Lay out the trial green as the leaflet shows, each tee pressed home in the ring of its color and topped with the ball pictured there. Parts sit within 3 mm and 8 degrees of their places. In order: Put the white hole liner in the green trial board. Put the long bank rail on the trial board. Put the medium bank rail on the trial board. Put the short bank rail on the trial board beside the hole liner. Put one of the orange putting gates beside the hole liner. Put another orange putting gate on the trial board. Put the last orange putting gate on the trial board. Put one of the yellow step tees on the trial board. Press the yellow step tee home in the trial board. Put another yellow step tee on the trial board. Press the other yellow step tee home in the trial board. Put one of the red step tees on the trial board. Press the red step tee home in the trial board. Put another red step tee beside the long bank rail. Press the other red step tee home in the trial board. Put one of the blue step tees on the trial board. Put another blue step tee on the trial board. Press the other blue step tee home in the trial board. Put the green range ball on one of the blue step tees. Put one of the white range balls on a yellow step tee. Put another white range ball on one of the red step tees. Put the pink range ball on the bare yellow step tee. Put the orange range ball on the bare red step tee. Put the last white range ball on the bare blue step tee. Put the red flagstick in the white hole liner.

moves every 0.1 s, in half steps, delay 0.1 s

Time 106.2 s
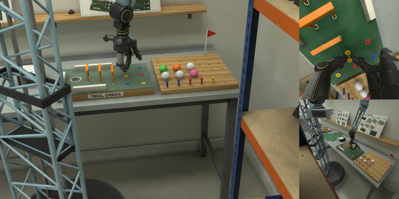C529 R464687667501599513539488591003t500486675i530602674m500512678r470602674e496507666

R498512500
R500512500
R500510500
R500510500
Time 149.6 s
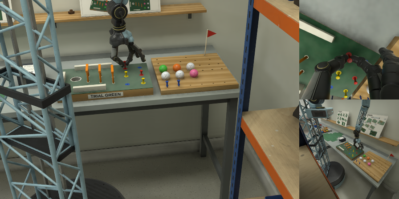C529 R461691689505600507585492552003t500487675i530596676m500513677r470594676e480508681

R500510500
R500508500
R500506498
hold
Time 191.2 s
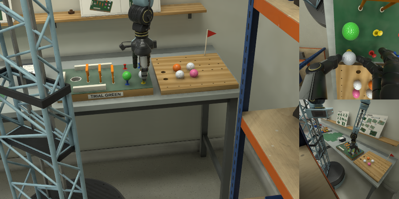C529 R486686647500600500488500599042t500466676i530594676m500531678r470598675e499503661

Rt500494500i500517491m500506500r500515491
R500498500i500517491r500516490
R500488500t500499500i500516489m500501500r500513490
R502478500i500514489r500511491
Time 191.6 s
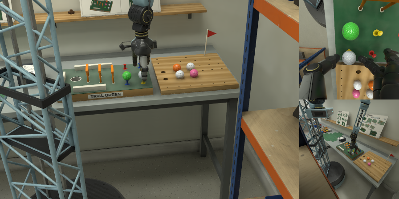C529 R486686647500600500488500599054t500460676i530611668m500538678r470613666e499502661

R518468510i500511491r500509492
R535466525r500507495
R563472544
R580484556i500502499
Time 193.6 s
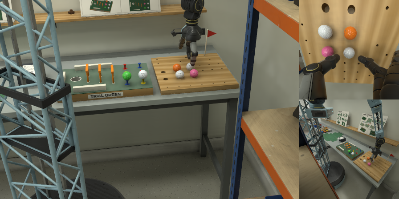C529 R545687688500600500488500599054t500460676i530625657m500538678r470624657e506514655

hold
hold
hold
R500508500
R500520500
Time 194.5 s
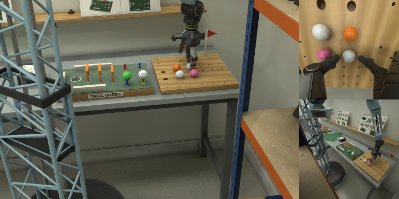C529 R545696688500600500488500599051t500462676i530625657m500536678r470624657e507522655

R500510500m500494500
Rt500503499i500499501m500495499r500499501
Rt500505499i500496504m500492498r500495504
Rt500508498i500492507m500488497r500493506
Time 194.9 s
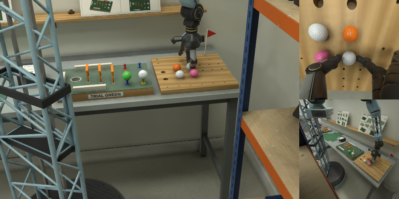C529 R545697688500600500488500599040t500467676i530624658m500530677r470623658e507523655

Ri500492507m500490497r500492506
Rt500509498i500492507m500488497r500492506
Rt500509498i500491507r500492506
Rr500492505
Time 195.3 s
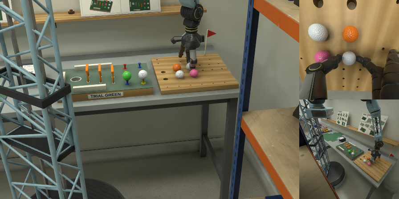C529 R545697688500600500488500599038t500468676i530613667m500529677r470613666e507523655

R500498500i500495503r500492505
R500490500r500492505
R498478500i500498501r500492505
R488458496i500495503r500492505
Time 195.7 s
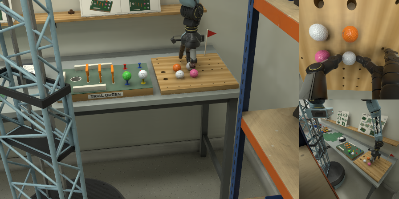C529 R545695688500600500488500599038t500468676i530608670m500529677r470604672e506521655

R472442493
R446438484
R423446476i500497502r500499500
R407460471
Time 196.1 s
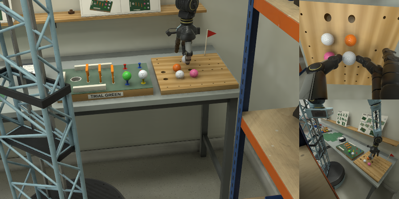C529 R537685685501600500488500599038t500468676i530603673m500529677r470598675e505510656

R399472469
R397482469i500500499r500498500
R397486469
R397492469i500500499r500497501
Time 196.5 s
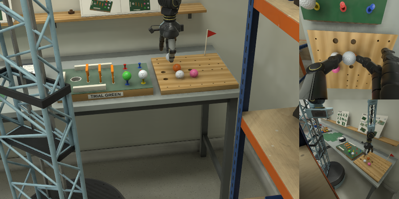C529 R513679678501600500488500599038t500468676i530601674m500529677r470596676e497496662

R395496469i500496502
R395502469i500494503
R399504469
R415516474
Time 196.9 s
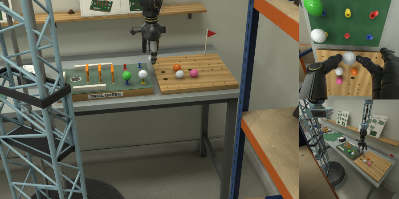C529 R492679672501600500488500599038t500468676i530597676m500529677r470594676e489494670

R435526480
R464530487
R486524494
R500514500
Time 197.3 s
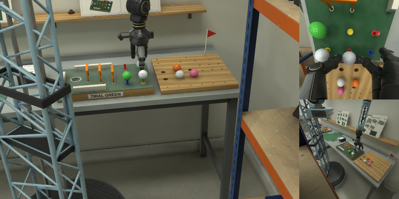C529 R483684669501600500488500599038t500468676i530596676m500529677r470594676e486499674

hold
R500500500
hold
hold
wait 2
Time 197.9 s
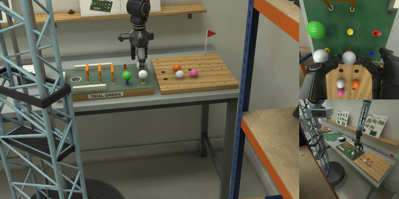C529 R483685669500600500488500599038t500468676i530596676m500529677r470594676e486500674

R502502500
R502506498t500506499i500499500m500491498
R502508498t500502499m500497499
R500508500t500499500i500501500m500501500
Ri500501500
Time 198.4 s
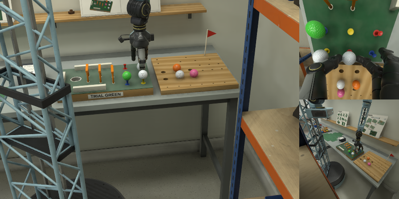C529 R483686669500600500488500599040t500468676i530595676m500530678r470594676e487501674

Rt500499500
Rt500499500m500501500
Rt500497500m500503500
Rt500493500i500509495m500506500r500510495
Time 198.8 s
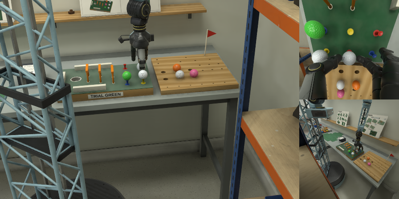C529 R483686669500600500488500599043t500466676i530596676m500532678r470594676e487501674

Rt500494500i500517490r500517491
R500496500i500518489r500517491
R500486500i500516489r500516489
R508476500i500513490r500514489
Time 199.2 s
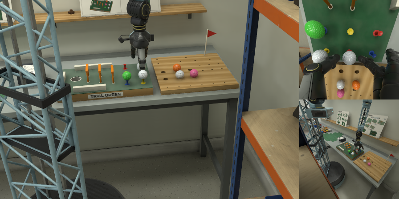C529 R483685669500600500488500599053t500461676i530615665m500537678r470613666e487500674

R522468499r500511491
R546468497i500506495
R572474498
R592486499r500502499
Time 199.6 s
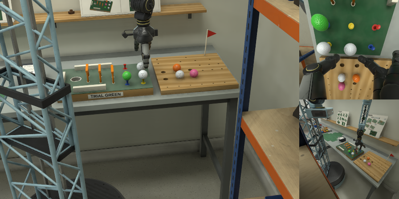C529 R492679669500600500488500599053t500460676i530624657m500537678r470623658e490494668

R604494499
R606498499
R606502497
R604504497
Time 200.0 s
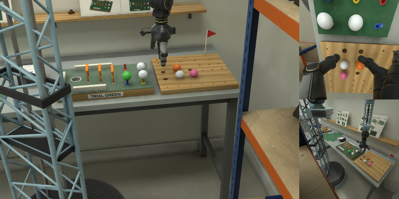C529 R514678668500600500488500599053t500460676i530624657m500537678r470625657e501495657

R602508497
R602512497
R602514497
R594518499e529540467
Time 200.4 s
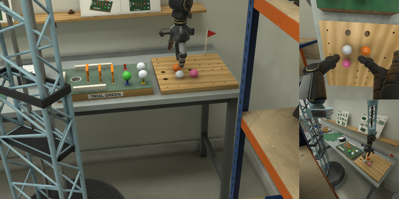C529 R535681668500600499488500599053t500460676i530624657m500537678r470625657e509501646

R576526498e523546477
R552528499
R526526501
R510518500
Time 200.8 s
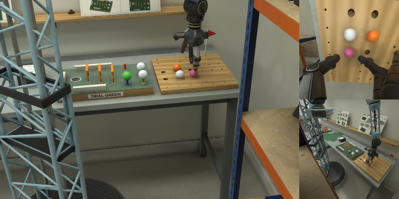C529 R547685668500600500488500599053t500460676i530624657m500537678r470625657e513508643

R500510500
hold
hold
hold
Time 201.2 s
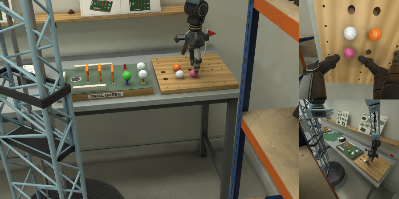C529 R547687668500600500488500599053t500460676i530624657m500537678r470625657e513511642

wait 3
R500508500
R500520500
R498536500
R500542502t500501500m500499500
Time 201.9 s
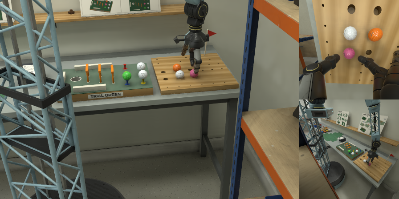C529 R547690668500600500488500599053t500460676i530624657m500537678r470625657e513514643

R500536502t500505500m500495500
R500524500t500508500m500492500
Rt500510500m500490500
Rt500503500i500499501m500496500r500499501
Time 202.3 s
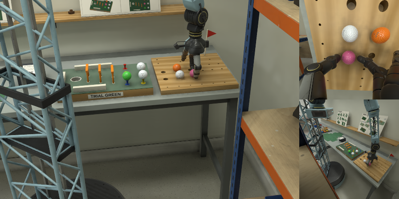C529 R547696668500600500488500599046t500464676i530624657m500533678r470625657e514519643

R500500500t500505499i500494505m500493498r500496503
Rt500507498i500493506m500488496r500492507
Ri500492506r500493506
Rt500509498i500492506m500487497r500492506
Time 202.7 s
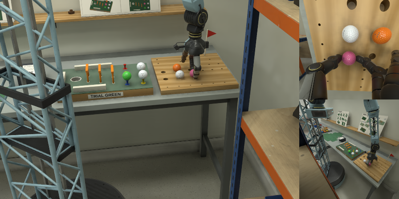C529 R547697668500600500488500599038t500467676i530620661m500529677r470621660e514520643

Ri500492506m500488497r500492506
Ri500492505r500492506
Ri500492505r500492505
Ri500492505
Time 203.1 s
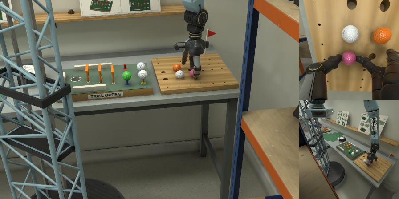C529 R547697668500600500488500599038t500468676i530611668m500529677r470612667e514520643

R500498500i500492505r500497502
R500488502i500492505r500495503
R498474502
R490450500r500497501
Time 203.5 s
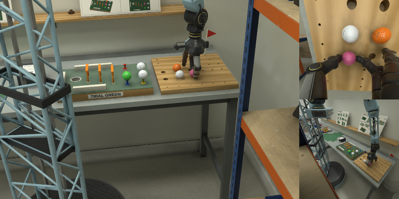C529 R547696668500600500488500599038t500468676i530601674m500529677r470606672e514519643

R478430499i500499500r500498501
R454422499r500498501
R426428498r500496502
R404442499i500498501r500497501
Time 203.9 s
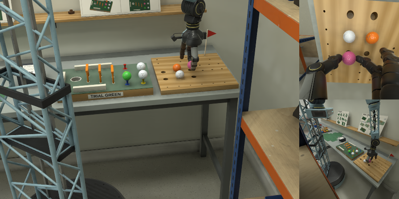C529 R543684668501600500488500599038t500468676i530598675m500529677r470601674e511505644

R392458501
R386474501i500497501r500498501
R388482497r500497501
R388488497
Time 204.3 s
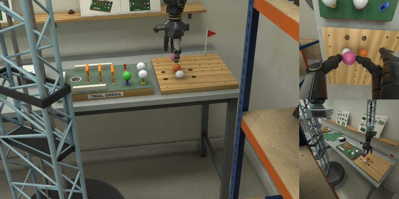C529 R521674668501600500488500599038t500468676i530596676m500529677r470598675e503491652

R386490499
R384492499
R386490499
R386488499
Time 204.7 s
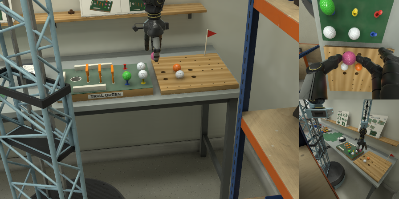C529 R494672667501600500488500599038t500468676i530594676m500529677r470595676e489486666

R386490499
R390506499
R402528501
R432554500
